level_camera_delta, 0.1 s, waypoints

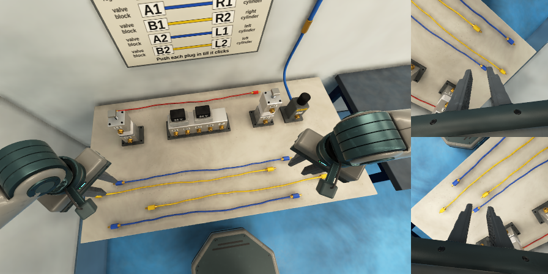R 264 525 133, 6 99 8, -79 0 61, 31. L -287 529 80, -7 100 5, -58 0 -81, 31. Base. Camera 797, -1 92 40, 100 1 0

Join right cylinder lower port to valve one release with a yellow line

R498546517502519499500 L450544500502481502500 B500500500
